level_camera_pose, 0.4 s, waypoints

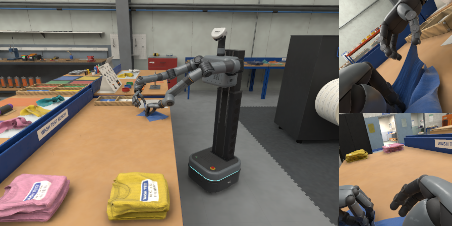R -225 528 1653, 55 66 -50, -59 -11 -80, 46, tips 17 15 124, 26 78 124, 6 78 125, -15 78 121. L -163 591 1567, -41 91 9, 89 42 -19, 0, tips 15 -47 121, 24 -52 125, 6 -51 125, -13 -48 121. Base. Camera 606, 0 35 94, 100 -1 0
R444632663555566450441489420046t500500500i500500500m500500500r500500500 L459648642459591509589542481000t500500500i500500500m500500500r500500500 B500500500

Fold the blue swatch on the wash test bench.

R443632663556567451441489420052t500495500m500499500 L460649640460591509589541481000t506474486i498521490m500511494
